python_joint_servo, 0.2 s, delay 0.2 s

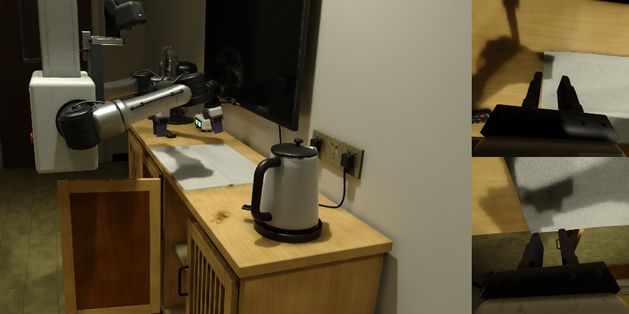R joints 105 -12 -96 91 105 -81 96, 356 195 862, 0 -1 -100, 10 -100 1, 30. L joints 96 42 -94 91 84 -81 44, 617 240 857, 24 0 -97, -10 -99 -3, 30. Torso joints 134. Base. Camera -22 -1497 1285, 37 88 -28, 93 -37 5
right.servo_j([1.829, -0.211, -1.680, 1.590, 1.824, -1.417, 1.668])
right.gripper.move(0.030)
left.servo_j([1.678, 0.737, -1.641, 1.588, 1.467, -1.416, 0.763])
left.gripper.move(0.030)
torso.move(0.134)
base.move(0.000, 0.000, 0.000)

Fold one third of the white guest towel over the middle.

right.servo_j([1.786, -0.336, -1.736, 1.446, 1.803, -1.367, 1.734])
left.servo_j([1.626, 0.722, -1.650, 1.552, 1.421, -1.356, 0.848])
torso.move(0.137)
